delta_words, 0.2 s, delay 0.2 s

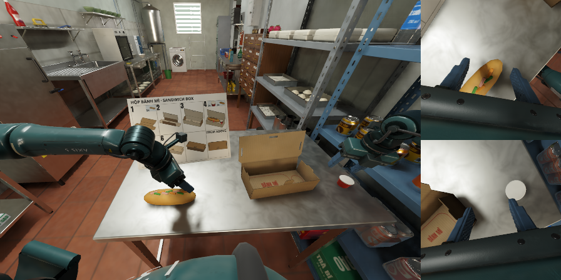R 467 372 337, 3 97 26, 95 5 -32, 61. L -85 385 289, 36 91 20, 53 -3 -85, 71. Base. Camera 1297, 0 60 80, 100 0 0

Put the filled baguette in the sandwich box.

R right 55 down 11 near 6 tipnear 1 ccw 1 tipright 2 open 17 L left 57 down 5 near 10 tipaway 2 cw 28 open 16 B500500500
